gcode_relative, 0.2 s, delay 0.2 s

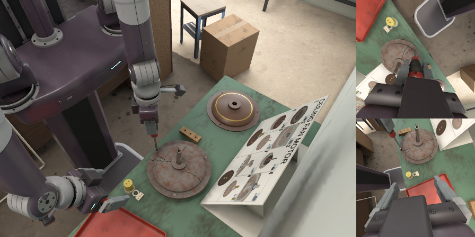R 369 -183 206, 4 58 -82, 100 -7 0, 94. L 316 31 199, 0 0 -100, -68 74 0, 33. Base. Camera 676 -288 865, -38 47 -80, 78 63 0

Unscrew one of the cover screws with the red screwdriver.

T2 G91 G1 X2.0 Y-0.8 Z0.0 A0.0 B0.0 C16.2 S23.4
